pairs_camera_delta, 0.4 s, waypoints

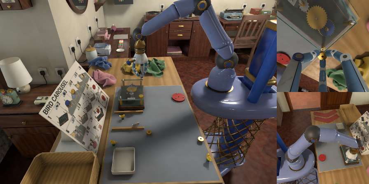R 16 -109 1049, 4 80 60, -22 -57 79, 18, tips 0 -18 146, 14 8 146, -16 9 145. Base. Camera 648, -3 -81 -58

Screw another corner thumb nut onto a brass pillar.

position x=+0 y=+6 z=+2 rotation rx=-0.1 ry=-0.1 rz=+0.3 grip=-14 thumb thumb_x=+0 thumb_y=+9 thumb_z=-3 index index_x=-7 index_y=-7 index_z=-4 middle middle_x=+7 middle_y=-5 middle_z=-3 | base forward=+0 left=+0 turn_left=+0.0
